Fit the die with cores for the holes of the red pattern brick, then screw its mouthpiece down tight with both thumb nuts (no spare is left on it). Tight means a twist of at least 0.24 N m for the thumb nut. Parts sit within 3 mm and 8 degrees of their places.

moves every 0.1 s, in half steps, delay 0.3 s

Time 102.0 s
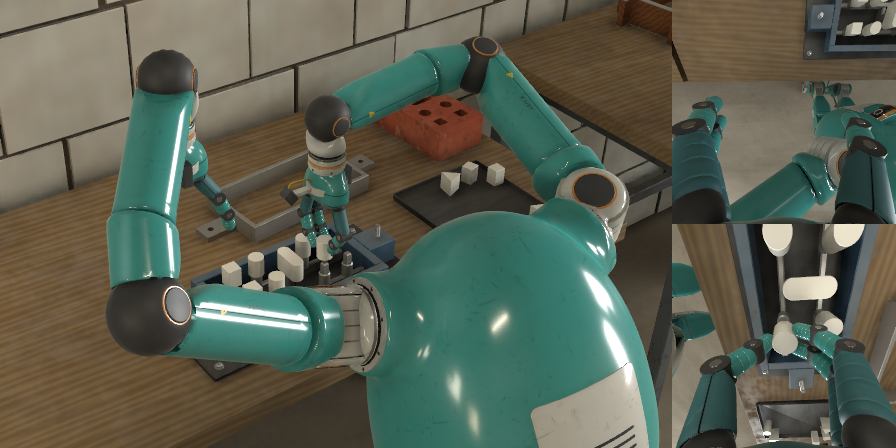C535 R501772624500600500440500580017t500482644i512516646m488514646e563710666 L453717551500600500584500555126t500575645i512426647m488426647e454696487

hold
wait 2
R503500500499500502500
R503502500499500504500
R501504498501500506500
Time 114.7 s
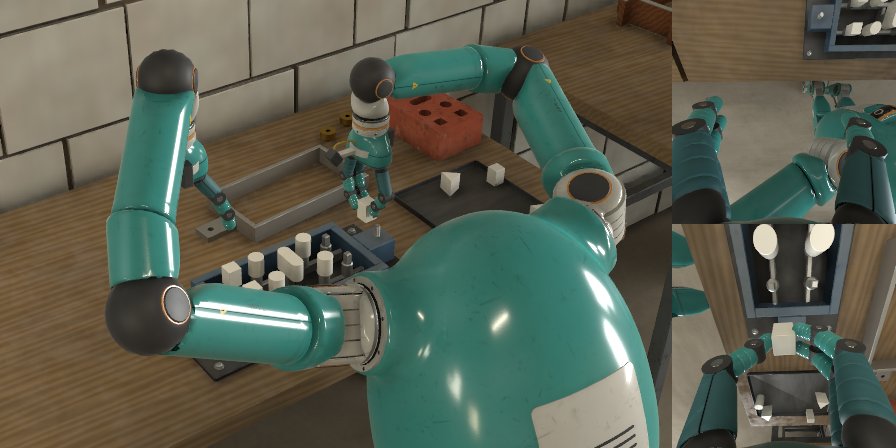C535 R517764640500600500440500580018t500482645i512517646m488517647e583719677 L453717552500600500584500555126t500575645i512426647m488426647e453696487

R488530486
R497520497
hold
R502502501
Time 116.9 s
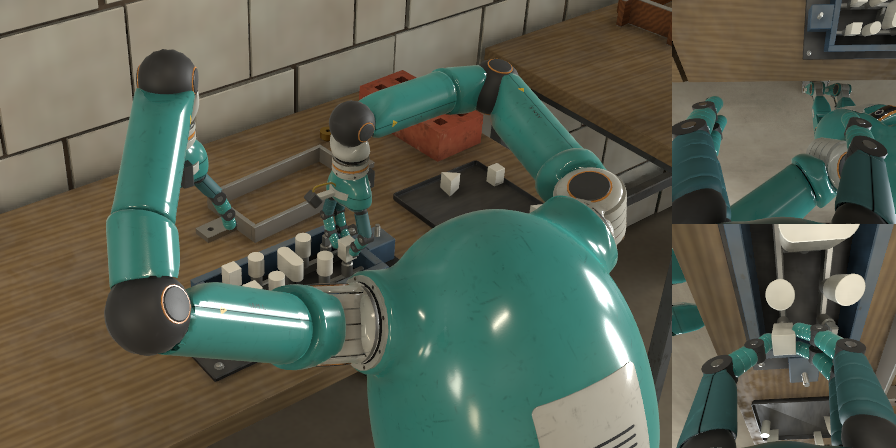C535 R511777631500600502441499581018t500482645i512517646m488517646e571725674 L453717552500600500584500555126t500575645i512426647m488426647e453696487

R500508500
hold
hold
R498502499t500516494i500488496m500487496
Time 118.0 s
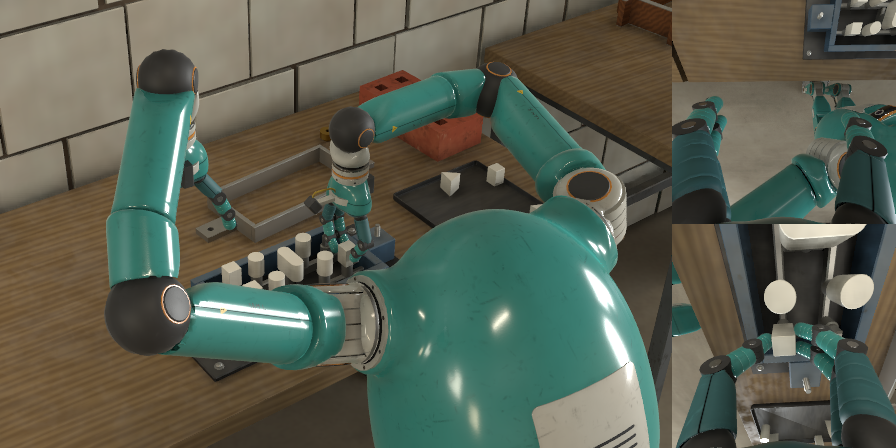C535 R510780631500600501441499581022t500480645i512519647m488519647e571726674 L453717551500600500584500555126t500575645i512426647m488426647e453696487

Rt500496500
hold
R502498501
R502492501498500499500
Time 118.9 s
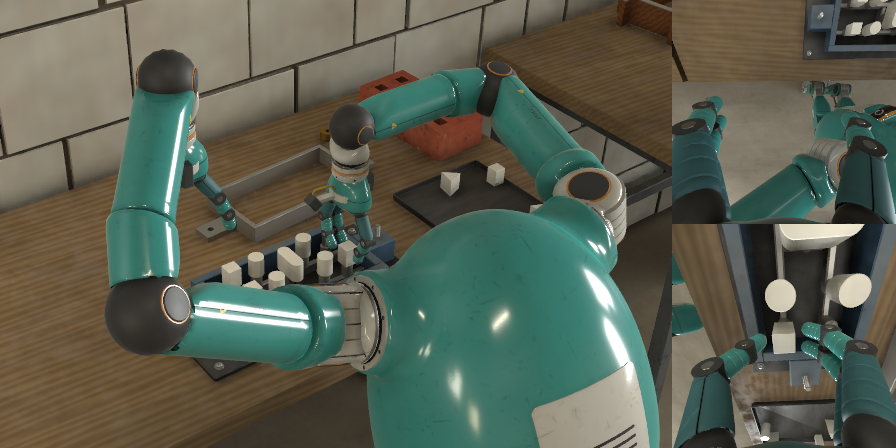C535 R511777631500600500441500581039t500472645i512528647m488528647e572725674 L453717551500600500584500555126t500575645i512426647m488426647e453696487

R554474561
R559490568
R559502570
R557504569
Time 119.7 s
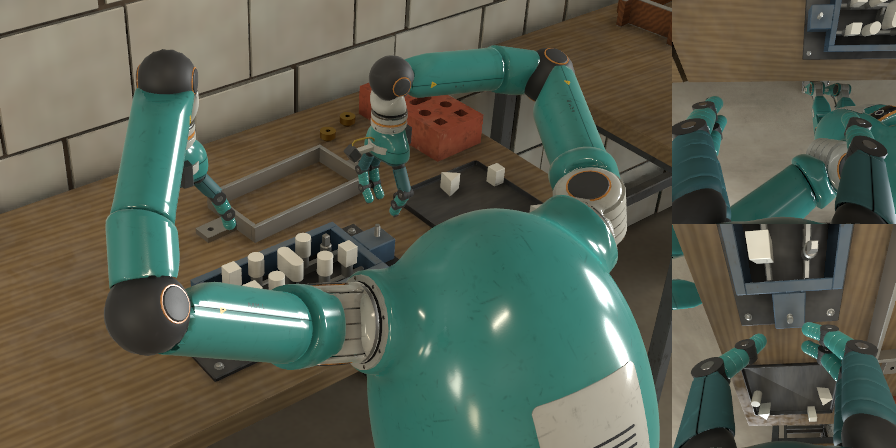C535 R529768653500600499441500581039t500472645i512528647m488528647e601722679 L453717552500600500584500555126t500575645i512426647m488426647e453696486

R563504568 Le502500501
R561504567
R557500569
R557508569
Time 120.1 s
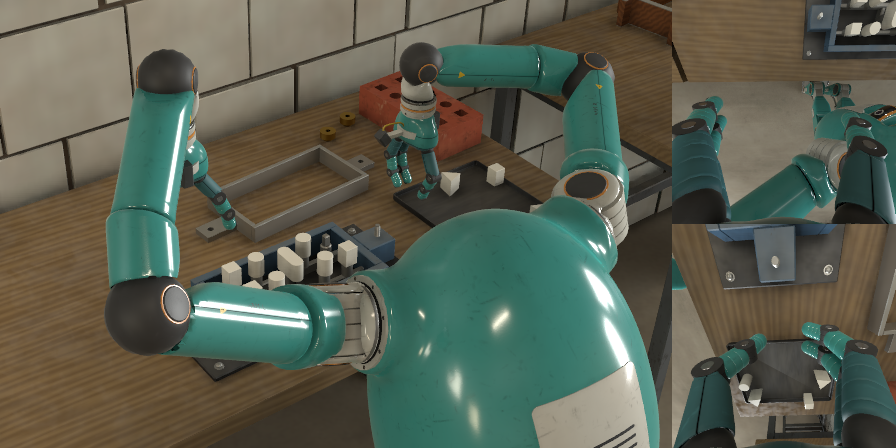C535 R543769668500600499441501581039t500472645i512528647m488528647e618722677 L453718552500600500584500555126t500575645i512426647m488426647e453696487

R556502571
R557502566
R560504566
R559504568
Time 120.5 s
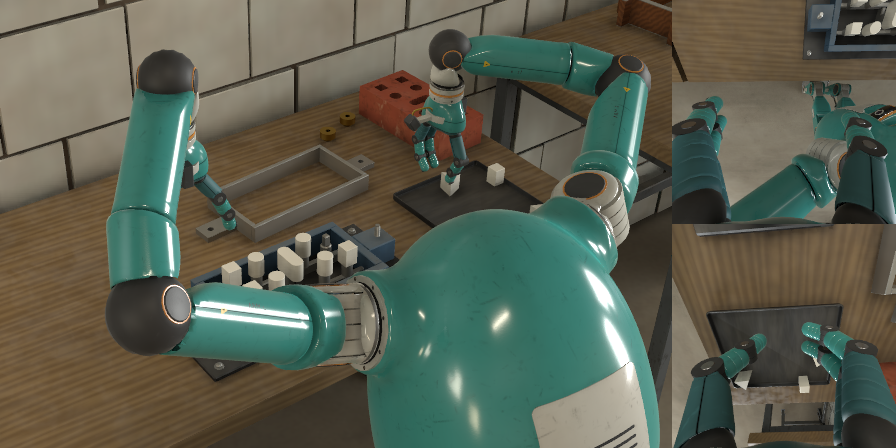C535 R554769681500600499441501581039t500472645i512528647m488528647e627722674 L453717551500600500584500555126t500575645i512426647m488426647e453696486

R560506569
R561510567
R560516566
R557522563
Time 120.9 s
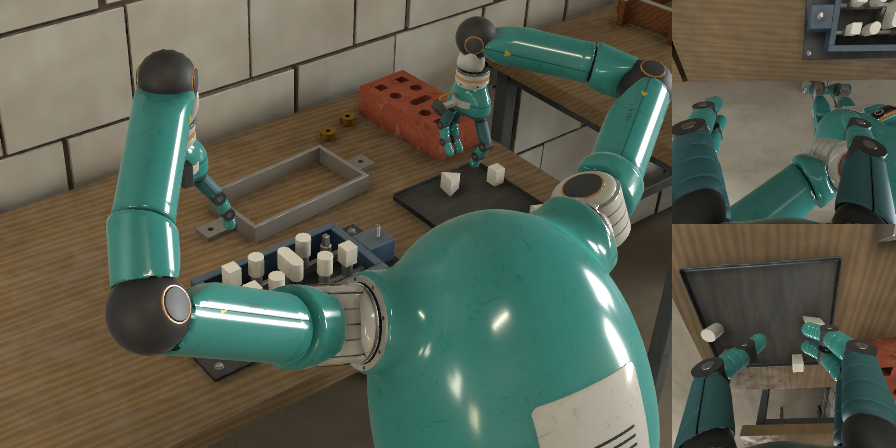C535 R566770695500600499441501581039t500472645i512528647m488528647e636722671 L453717551500600500584500555126t500575645i512426647m488426647e453696487

R544536553
R533548539
R517548521
R507538508
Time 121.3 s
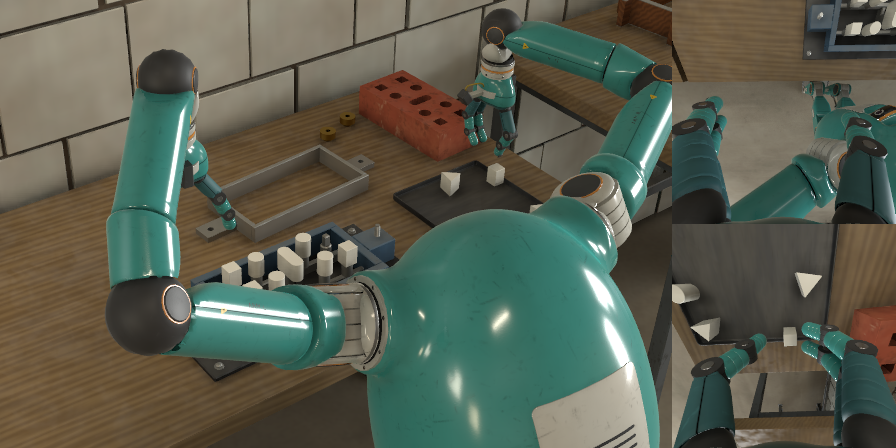C535 R579773710500600499441501581039t500472645i512528647m488528647e641723669 L453717551500600500584500555126t500575645i512426647m488426647e453696486

R502524501
R500512500
hold
hold
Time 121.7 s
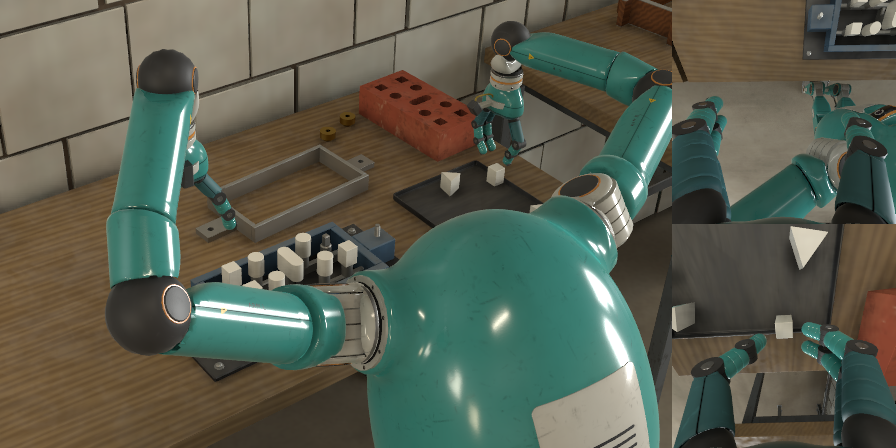C535 R584782715500600499441501581039t500472645i512528647m488528647e642725669 L453717552500600500584500555126t500575645i512426647m488426647e453696487

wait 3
R502504501
R503508503
R503516503
R502522501
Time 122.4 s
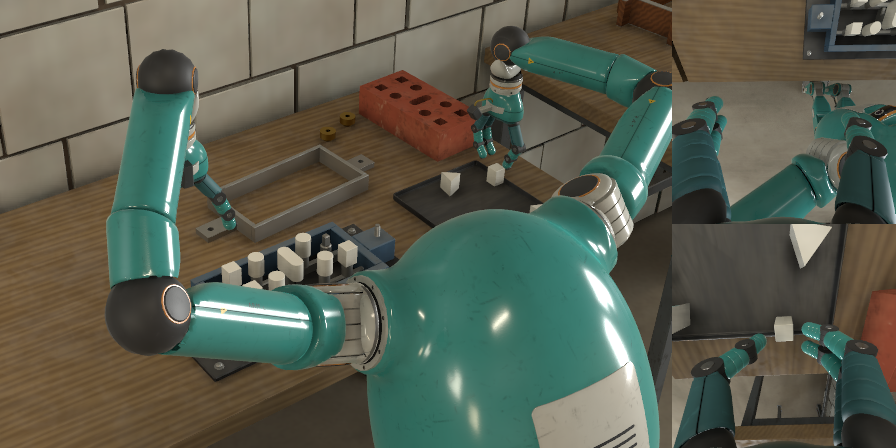C535 R584784715500600500441500581039t500472645i512528647m488528647e642726669 L453717551500600500584500555126t500575645i512426647m488426647e453696487

R500528500e500500500
R500528500
R500522500
R501518498
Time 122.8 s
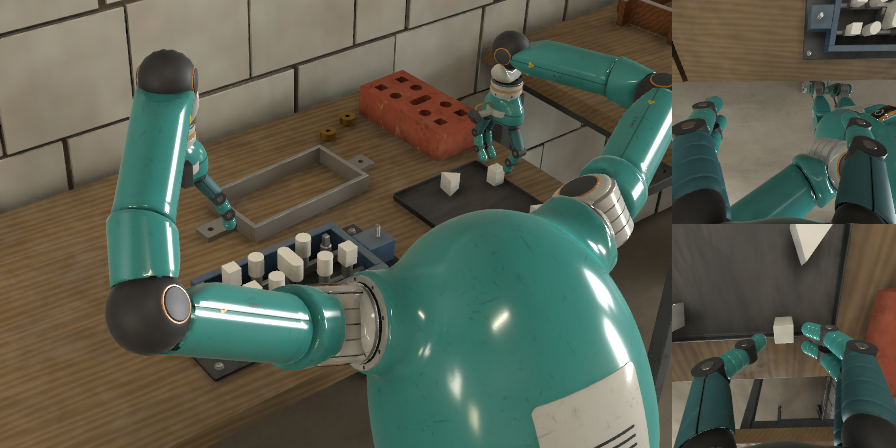C535 R584788716500600499441500581039t500472645i512528647m488528647e642727669 L453717551500600500584500555126t500575645i512426647m488426647e453695486

R500506500
hold
R500500500
hold
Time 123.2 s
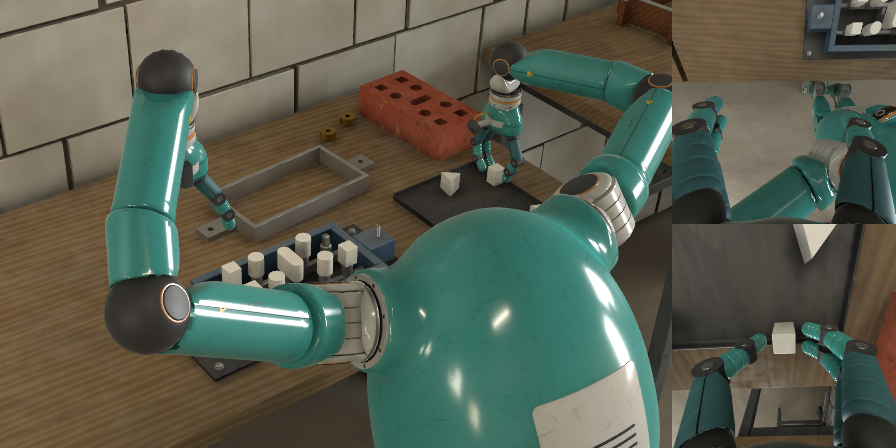C535 R584792716500600499441501581039t500472645i512528647m488528647e642727669 L453717552500600500584500555126t500575645i512426647m488426647e453695486

hold
Rt500505500i500495500m500494500
hold
Rt500505500i500495500m500494500
Rt500505500i500495500m500494500
Rt500505500i500495500m500494500
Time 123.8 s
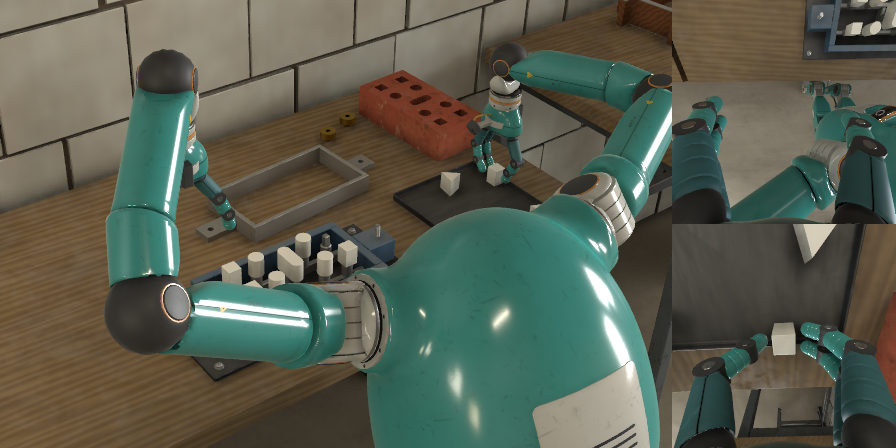C535 R584792716500600500441500581032t500475645i512524647m488524647e642727669 L453717551500600500584500555126t500575645i512426647m488426647e453695486

Rt500505500i500495500m500494500
Rt500502500i500495500m500499499
Ri500499500m500498499
Rt500509497i500494498m500492497
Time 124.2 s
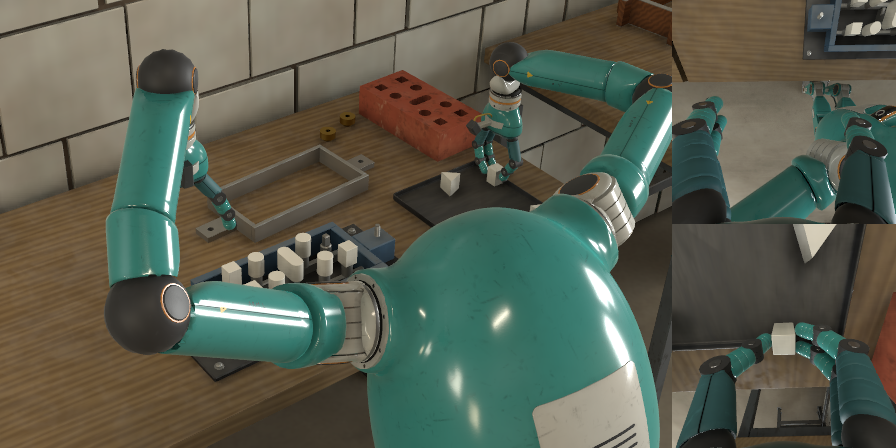C535 R584792716500600500441500581022t500480646i512520647m488519647e642727669 L453717551500600500584500555126t500575645i512426647m488426647e453695486

Rt500517493i500488495m500486495
Rt500522490i500484493m500482493
hold
Ri500484494
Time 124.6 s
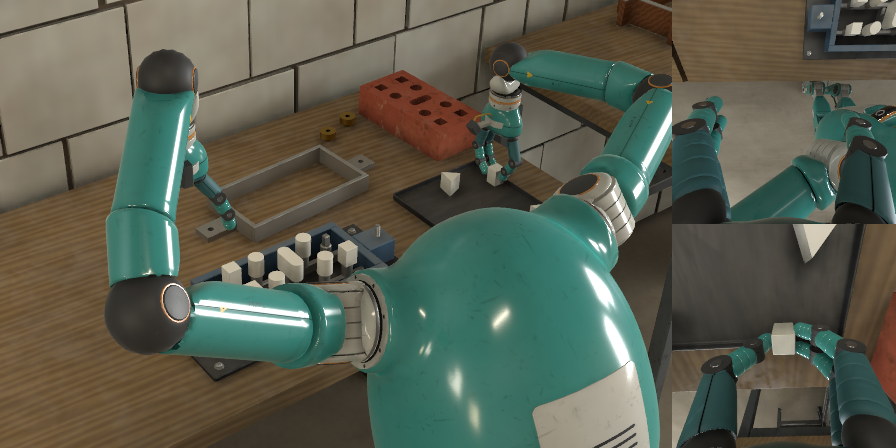C535 R584792716500600500441500581019t500481645i512518647m488517647e642727669 L453717551500600500584500555126t500575645i512426647m488426647e453695486

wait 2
R500492500
R501482498
R501464498502498501500
R500446500
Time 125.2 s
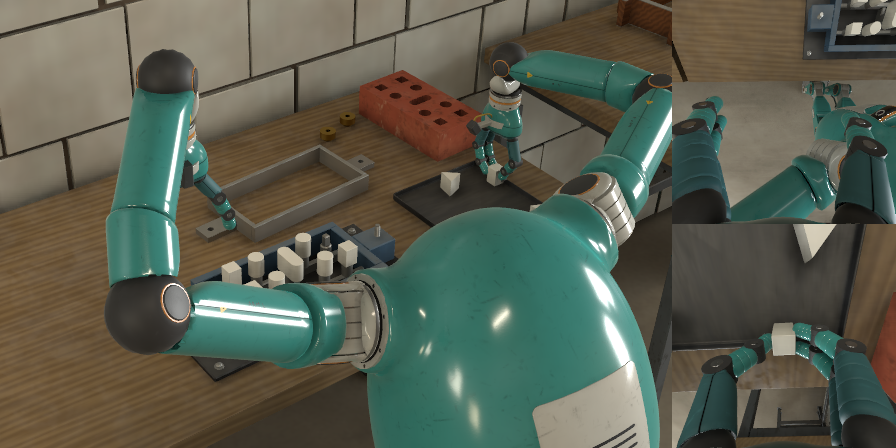C535 R584792716500600499441500581018t500482645i512517646m488517647e642727669 L453717551500600500584500555126t500575645i512426647m488426647e453695486

R496424499500500500500
R486410492
R472418475
R456438462
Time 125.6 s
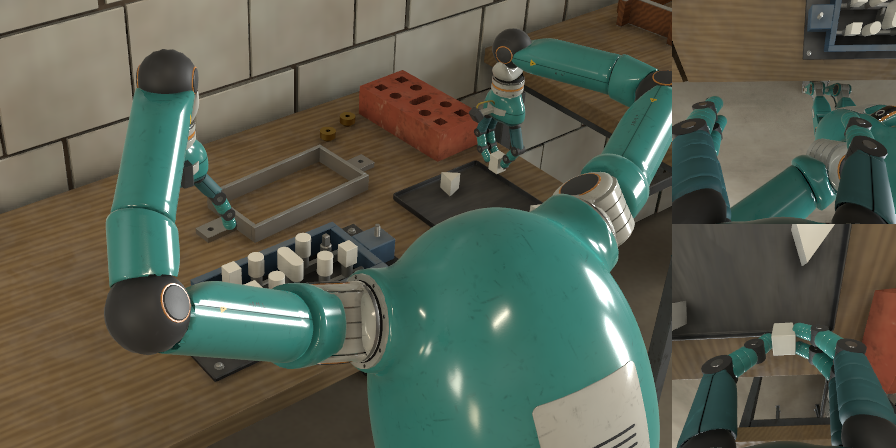C535 R584783716500600500440500580018t500482645i512517646m488517647e642725668 L453717551500600500584500555126t500575645i512426647m488426647e453695486

R442460448
R435480440
R432492438e467496515
R429496438
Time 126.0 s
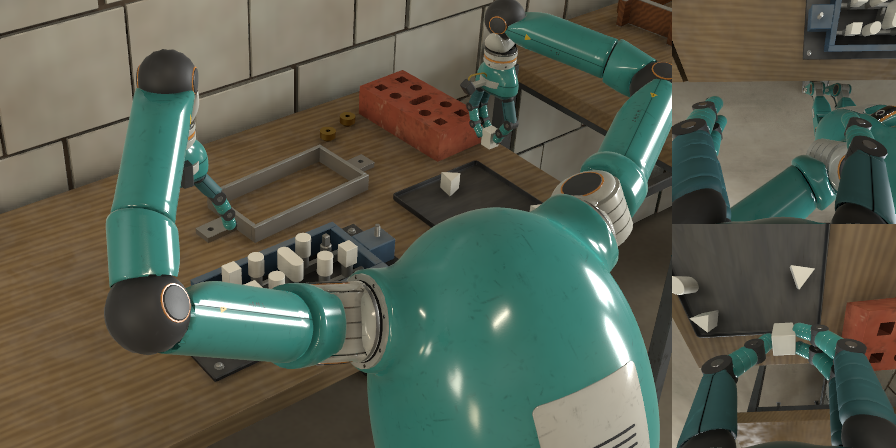C535 R575767708500600500440500580018t500482645i512517646m488517647e638721669 L453717551500600500584500555126t500575645i512426647m488426647e453695486

R428496440
R428494437
R428494437500498500500
R426496436e439496518
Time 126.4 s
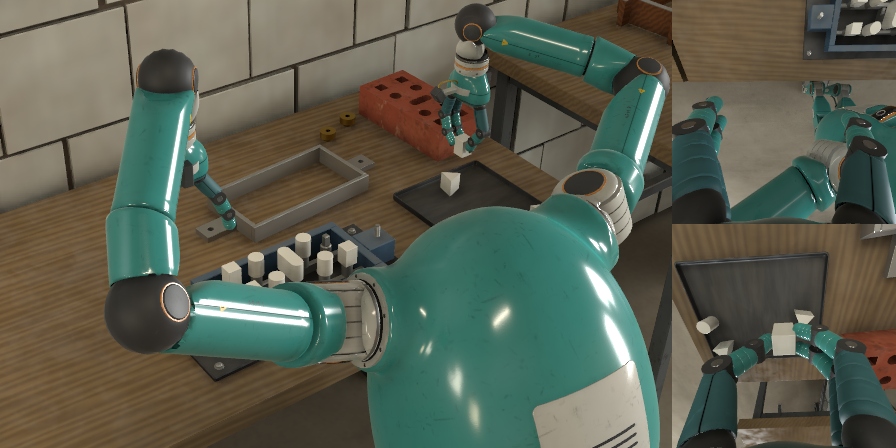C535 R560765695500600500440500580018t500482645i512517646m488517646e631721673 L453717551500600500584500555126t500575645i512426647m488426647e453695486

R426496436
R427492434
R428492437
R428496440
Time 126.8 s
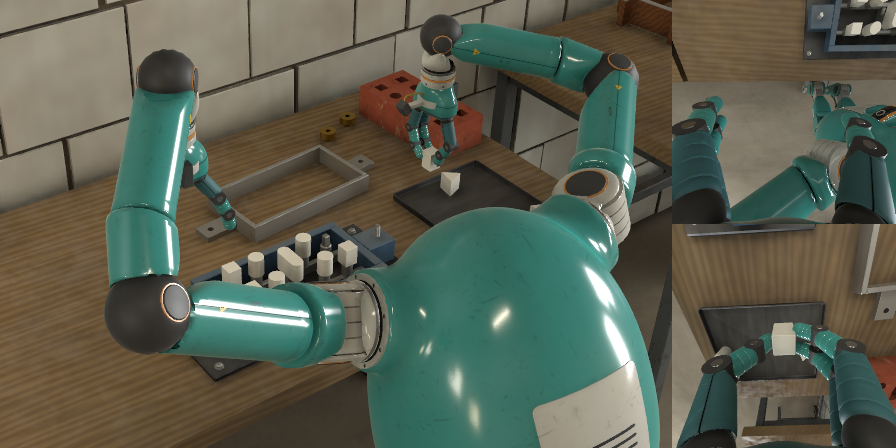C535 R546765682500600501440500580018t500482645i512517646m488517646e621721676 L453717552500600500584500555126t500575645i512426647m488426647e453695486

R428498440e423494503
R426498438
R428500437499498502500
R428500437
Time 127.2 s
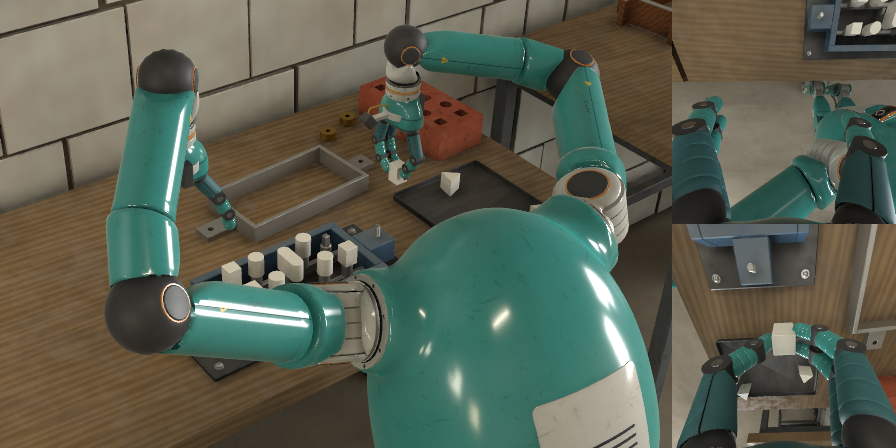C535 R531763669500600501440500580018t500482645i512517646m488517646e605721679 L453717551500600500584500555126t500575645i512426647m488426647e453695486

R429502438
R429506441
R436518446e428500478
R447530455
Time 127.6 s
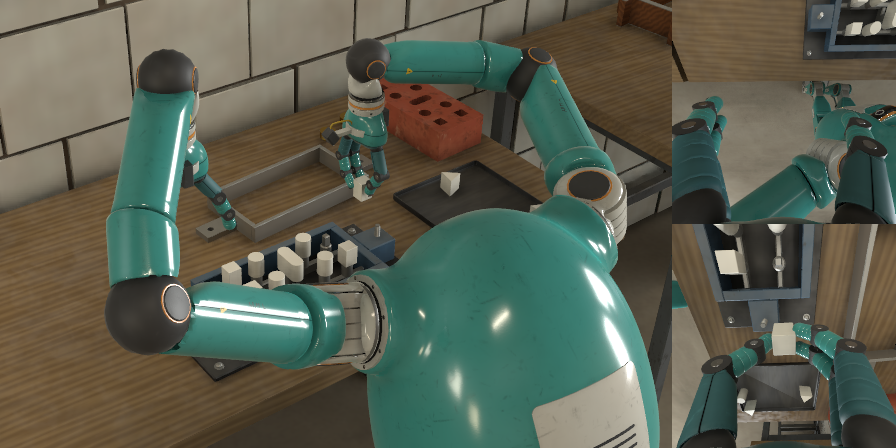C535 R515763655500600500439500579018t500482645i512517646m488517646e587720678 L453717551500600500584500555126t500575645i512426647m488426647e453695486

R467536471
R487534484
R497522495
R498510499
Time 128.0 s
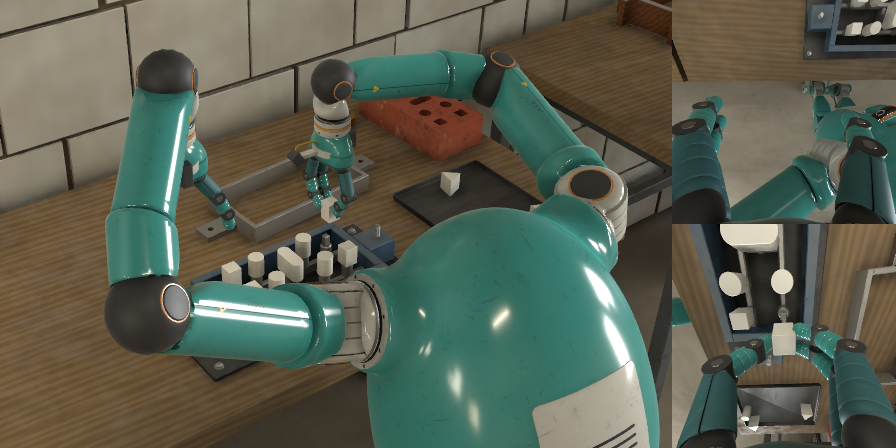C535 R502768644500600500439500579018t500482645i512517646m488517646e571721673 L453717551500600500584500555126t500575645i512426647m488426647e453695486

R500502500
hold
hold
hold
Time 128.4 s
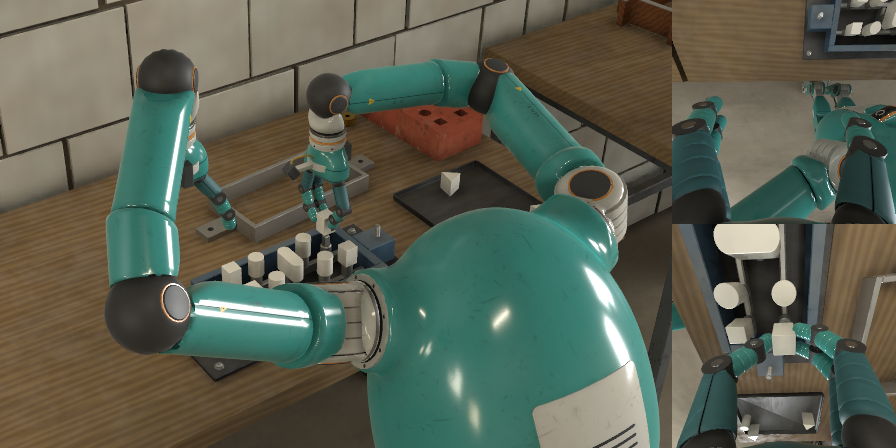C535 R501772643500600500439500579018t500482645i512517646m488517646e569724673 L453717551500600500584500555126t500575645i512426647m488426647e453695486

hold
R500500500
R499502502503500500500
R499504502
R499504502501502498500
R499506502
R500508500
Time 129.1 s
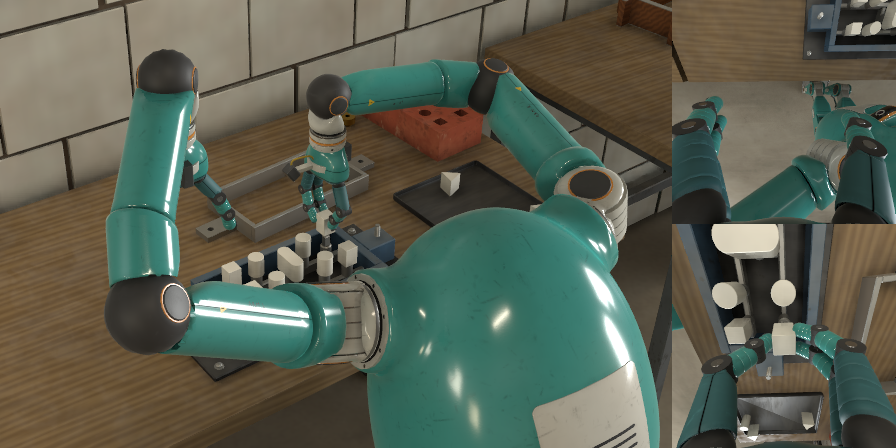C535 R501772643500600501439499579018t500482645i512517646m488517646e569724673 L453717551500600500584500555126t500575645i512426647m488426647e453695486

R500512500
R503512500
R503512500
R500512500
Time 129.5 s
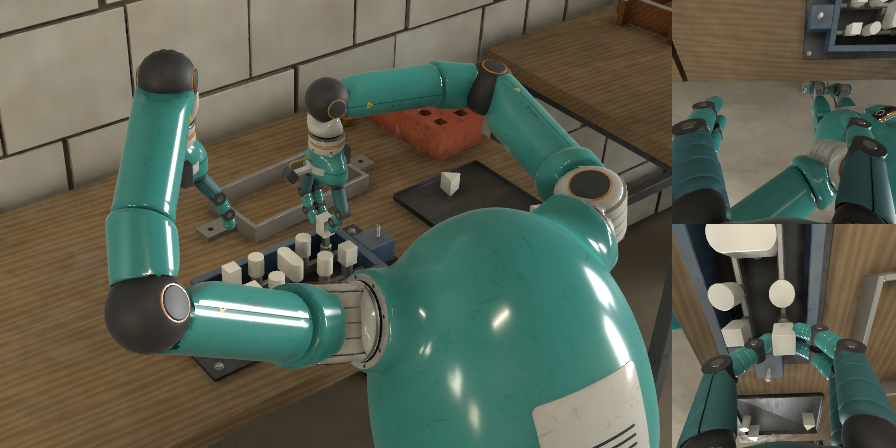C535 R501774644500600501440499580018t500482645i512517646m488517646e569724673 L453717551500600500584500555126t500575645i512426647m488426647e453695486

R498512499
R498512499
R500512500
R500510497
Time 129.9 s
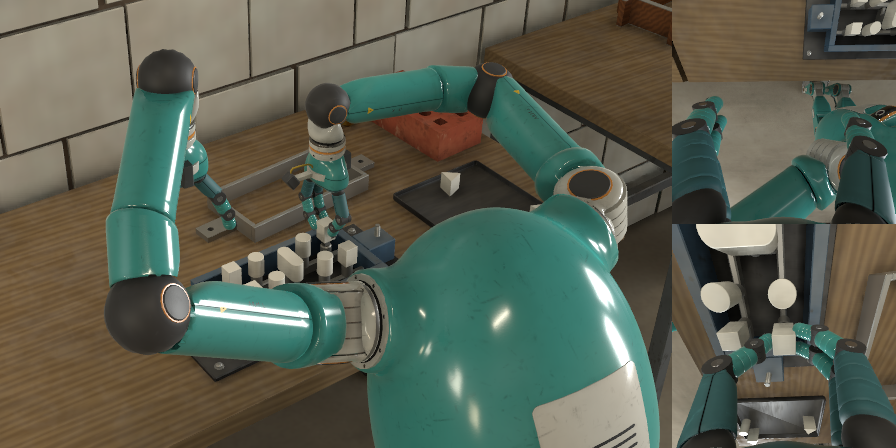C535 R501777644500600501440499580018t500482645i512517646m488517646e569726673 L453717552500600500584500555126t500575645i512426647m488426647e453695486

R500508497
hold
hold
hold
